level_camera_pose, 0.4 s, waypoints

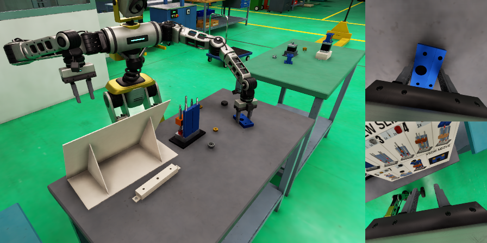R -367 410 792, 8 99 -11, -81 0 -59, 40. L 328 688 1072, 0 100 0, 94 0 35, 58. Base. Camera 703, 0 55 84, 100 0 0
R408603448508599489419500441040 L582672518500600500594500535058 B500500500

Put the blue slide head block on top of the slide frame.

L581667517500600500594500533048
